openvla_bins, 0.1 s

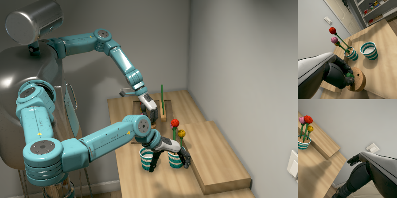R 66 227 1054, 3 87 50, 97 -14 18, 96, tips 15 -12 123, 21 106 124, 4 106 125. L 2 106 1527, 2 86 50, -77 -31 56, 5, tips 15 -34 124, 24 -55 126, 6 -53 126. Base. Camera 1849, -3 -87 -50

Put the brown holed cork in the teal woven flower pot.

128 128 128 128 128 128 255 128 128 128 128 128 128 128 128 128 128 133 114 128 116 121 0 128 128 128 128 128 128 128 128 128 128 128 128
